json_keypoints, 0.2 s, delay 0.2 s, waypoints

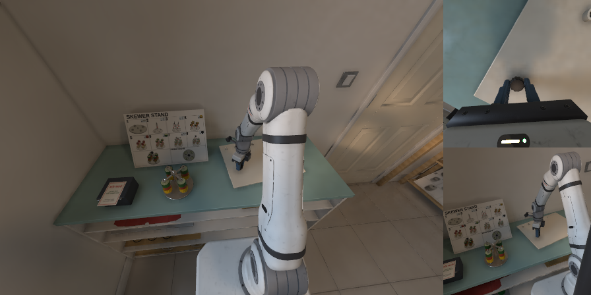R 513 -4 39, 0 0 -100, 75 -66 0, 30. Base. Camera 6 143 671, 72 -6 -69, -9 -100 0
{"arm": {"points": [513.0, -4.4, 159.5, 493.8, 12.1, 39.5, 531.5, -20.9, 39.4]}, "base": [0.0, 0.0, 0.000]}

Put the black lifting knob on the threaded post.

{"arm": {"points": [511.7, 0.5, 190.4, 504.4, 6.8, 70.4, 519.5, -6.4, 70.4]}, "base": [-0.1, 0.1, 0.000]}
